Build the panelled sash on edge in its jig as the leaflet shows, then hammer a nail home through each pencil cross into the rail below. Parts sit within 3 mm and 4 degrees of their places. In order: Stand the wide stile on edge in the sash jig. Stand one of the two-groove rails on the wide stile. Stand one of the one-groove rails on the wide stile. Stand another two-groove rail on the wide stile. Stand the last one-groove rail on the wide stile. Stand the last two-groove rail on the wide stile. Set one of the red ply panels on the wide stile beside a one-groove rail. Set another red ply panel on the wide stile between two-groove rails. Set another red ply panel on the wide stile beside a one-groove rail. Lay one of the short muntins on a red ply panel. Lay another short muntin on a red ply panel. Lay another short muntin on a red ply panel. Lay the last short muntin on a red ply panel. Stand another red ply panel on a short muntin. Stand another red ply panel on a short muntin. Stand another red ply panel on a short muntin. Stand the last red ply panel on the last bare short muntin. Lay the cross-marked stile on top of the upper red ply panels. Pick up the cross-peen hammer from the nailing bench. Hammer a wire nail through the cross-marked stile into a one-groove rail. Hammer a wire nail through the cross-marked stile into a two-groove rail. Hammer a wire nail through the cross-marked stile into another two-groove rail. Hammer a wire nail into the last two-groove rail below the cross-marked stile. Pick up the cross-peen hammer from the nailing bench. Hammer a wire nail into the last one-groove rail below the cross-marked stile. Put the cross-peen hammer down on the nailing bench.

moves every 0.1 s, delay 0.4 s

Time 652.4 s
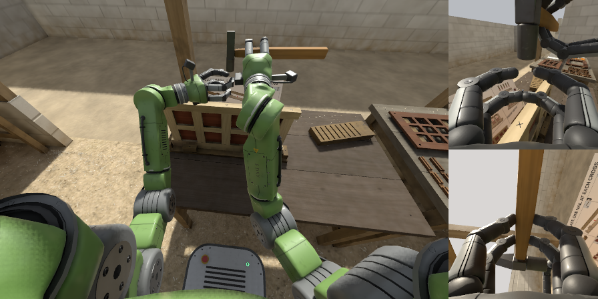C553 R522549373507496600512599504019t520485646i518520646m482514644r482482647e534618275 L505571375591500541541499409020t518521640i518485636m482494630r482505629e451618288 E506553

Ri497456474m497459470r497543474 L498515499
Ri497456474m497459470r497543474
Ri497456474m497459470r497543474 L500501498
Ri497456474m497459470r497543474
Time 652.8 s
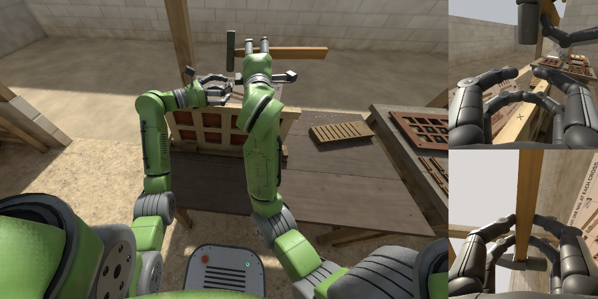C553 R522549373507496600512599504019t520485646i518520646m482514644r482482647e534618275 L504578375591500541541499409020t518521640i518485636m482494630r482505629e451621284 E506553

Ri497456474m497459470r497543474
Ri497456474m497459470r497543474
R499498499i497456474m497459470r497543474 L501499499
R496498499501502501500i497456474m497459470r497543474 L504501501500500501500
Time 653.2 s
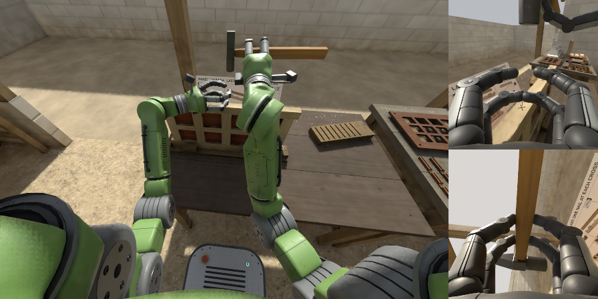C553 R522549373507496600512599504019t520485646i518520646m482514644r482482647e534618275 L503581375591499541541500409020t518521640i518485636m482494630r482505629e451622284 E506553

R493497499501503501500i497456474m497459470r497543474 L505502502499501501500
R494497499i497456474m497459470r497543474 L504503501
Ri497456474m497459470r497543474 L502504499500500500500
Ri497456474m497459470r497543474 L501505498
Ri497456474m497459470r497543474 L501505498
Ri497456474m497459469r497543474 L500507499
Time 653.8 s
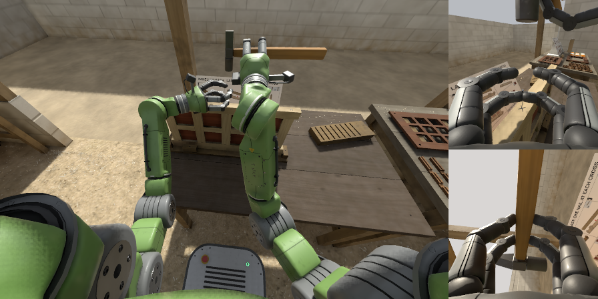C553 R520549373510495599512599504019t520485646i518520646m482514644r482482647e532618275 L504582376592501540540500408020t518521640i518485636m482494630r482505629e451622285 E506553

Ri497456474m497459469r497543474 L500509499
R501499499500500501500i497456474m497459470r497543474 Lt500503500i500496501
Ri497456474m497459470r497543474
Ri497456474m497459470r497543474 Lt500503500r500499499
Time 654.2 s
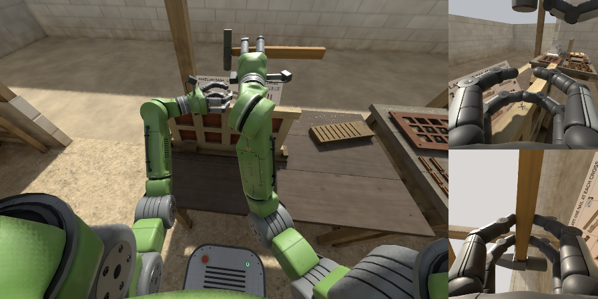C553 R520549373510495599512599504019t520485646i518520646m482514644r482482647e532618276 L505584376592500540540500408020t518521640i518485636m482494630r482506630e451623284 E506553

Ri497456474m497459469r497543474 Lt500503500i500496501
R500514499i497456474m498459469r497543474 Lt500503500i500496501m500501500
R500576500i497456474m498459470r497543474 Lt500503500
R500613500i497456474m498459470r497543474
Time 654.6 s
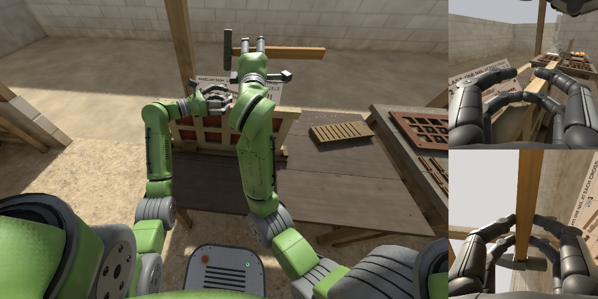C553 R520549373510495599511599504019t520485646i518520646m482514644r482482647e532618275 L505586376592500540540500408025t518524640i518482637m482494630r482506630e451623283 E506553

R501538499i497456474m498459470r497543474 L501500499
R501434498i497456474m498458469r497543474 L501499499
R500410498i497457474m498459470r497542474
R499441497i497456474m498459470r497542474
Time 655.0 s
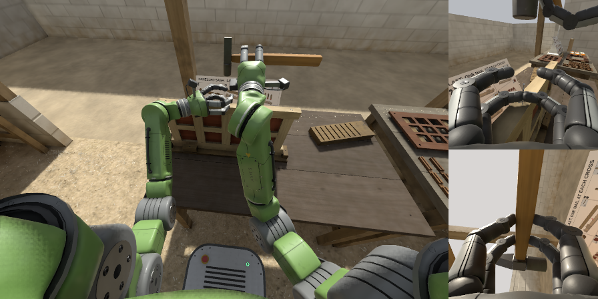C553 R520569373510496599511599503019t520485646i518520646m482514644r482482647e540632263 L505586376592500540540500408032t518527640i518479638m482494630r482506630e452623283 E506553

R500475497i497456474m498459470r497543474
R502489497i497456474m498459470r497542474 Lt500502499i500496501r500499499
Ri497456474m498459470r497542474
Ri497456474m498459470r497542474 Lt500502499i500496501
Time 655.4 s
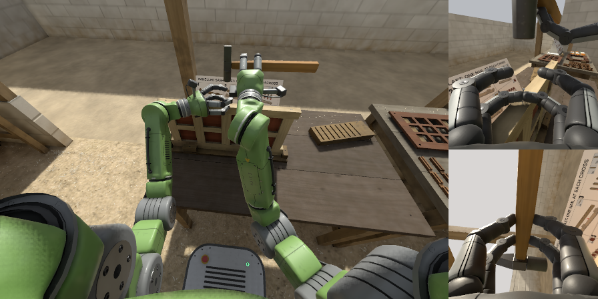C553 R520553373510495599511599504019t520485646i518520646m482514644r482483647e533619275 L505586376592500540540500408033t518528640i518478638m482494630r482506630e452623283 E506553

Ri497456474m498459470r497542474 Lt500501500r500499500
R500499498i497456474m498459470r497542474 Lt500499500i500501500r500499500
Ri497456474m498459470r497542474 Lt500500501m500499500r500501500
Ri497456474m498459470r497542474 Lt500500502i500501502m500498500r500502500
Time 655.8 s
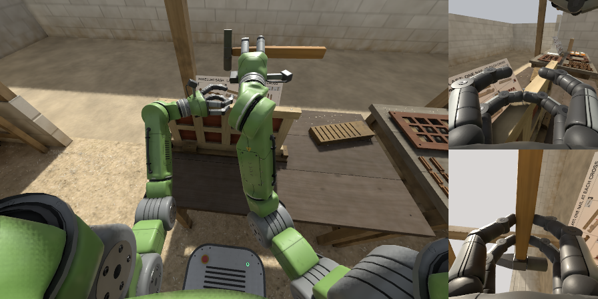C553 R520548373510495599511599504019t520485646i518520646m482514644r482483647e532618276 L505586376592501540540500408038t518530639i518475639m482494630r482506630e451623283 E506553

Ri497456474m498459470r497542474 Lt500503504i500499504m500497500r500503500
Ri497456474m498459470r497542474 Lt500506505i500493508m500492500r500508500
Ri497456474m498459470r497542474 Lt500511507i500482507m500481501r500519501
Ri497456474m498459470r497542474 Lt500514504i500476504m500472508r500528509
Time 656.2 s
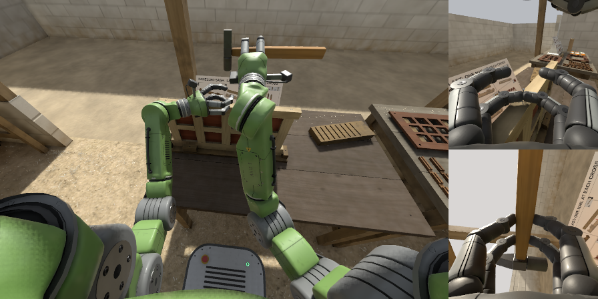C553 R520549373510495599511599504019t520485646i518520646m482514644r482483647e532618276 L505586376592500540540500408039t518530640i518475639m482493630r482507630e451623283 E506553

Ri497456474m498459470r497542474 Lt500517501i500474500m500468516r500534516
Ri497456474m498459470r497542474 Lt500518499i500475499m500470514r500526513
Ri497456474m498459470r497542474 Lt500515499i500484499m500480507r500519507
Ri497456474m498459470r497542474 Lt500507499i500493499m500490502
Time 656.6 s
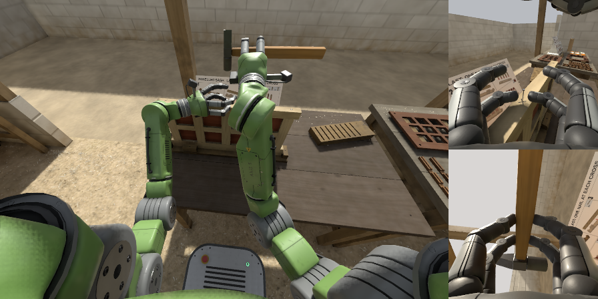C553 R520549373510495599511599504019t520485646i518520646m482514644r482483647e532618276 L505586376592500540540500408066t518542647i518459648m482476633r482524633e451623283 E506553

Ri497456474m498459471r497542474 Lt500501500i500500499r500505501
Ri497456474m498459471r497542474 Lt500498500i500502500
Ri497456474m498459471r497542474 Lt500497500i500503500
Ri497456474m498459471r497542474 Lt500496500i500504500
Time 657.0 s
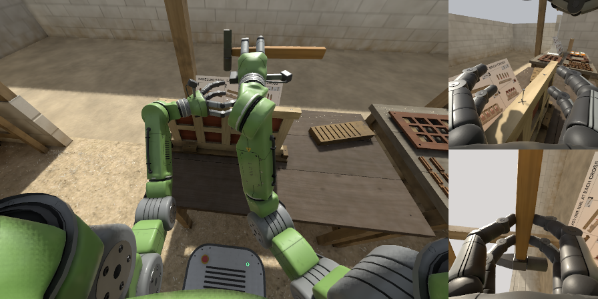C553 R520549373510495599511599504019t520485646i518520646m482514644r482483647e532618276 L505586376592500540540500408108t518560647i518436647m482446646r482553646e451623283 E506553

Ri497456474m498459471r497542474 Li500505500
Ri497456474m498459471r497542474 Lt500498500i500505500
Ri497456474m498459471r497542474 Li500504500
R501500499500501501500i497456474m498459471r497542474 L498498498i500503500
R501505502497506500500i497456474m498459471r497542474 L488495493
R501510504495513500500i497456474m498459471r497542474 L476489490501499500500
R499512504493520500500i497456474m498459471r497542474 L465481494503497501500
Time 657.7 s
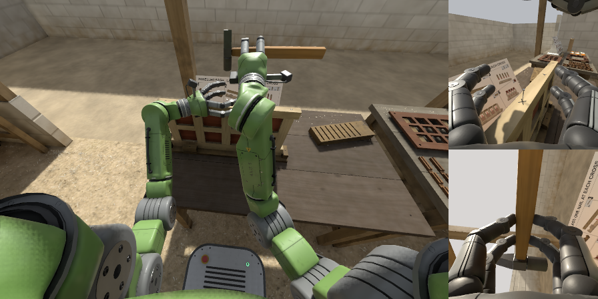C553 R520549373510495599511599504019t520485646i518520646m482514644r482483647e532618276 L505586376592500540540500408096t518555647i518443646m482445647r482555647e451623283 E506553

R498512501494524499500i497456474m498459471r497542474 L459473500505494501500
R495506494496527499500i497456474m498459471r497542474 L455468505506492502500
R492499487500528499500i497456474m498459471r497542474 L455466508506491502500
R488490479504527499500i497456474m498459471r497542474 L455465509507490502500
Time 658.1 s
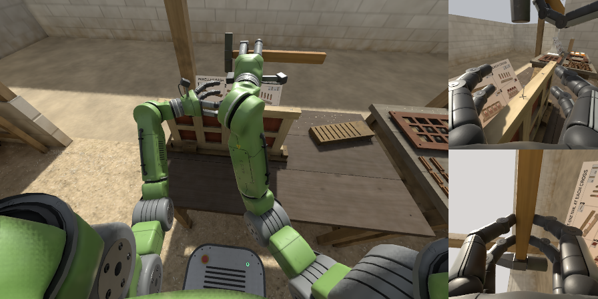C553 R521553375526501597512599495019t520485646i518520646m482514644r482483647e527615277 L496582373591500542542502409094t518555647i518445646m482445647r482555647e448623282 E506553

R486486475506524499500i497456474m498459471r497542474 L456466508507490502500
R487484476507518499500i497456474m498459471r497542474 L456465508507490503500
R490486481506513500500i497456474m498459471r497542474 L456465508507489503500
R495492489504507500500i497456474m498459471r497542474 L458467508507490502500
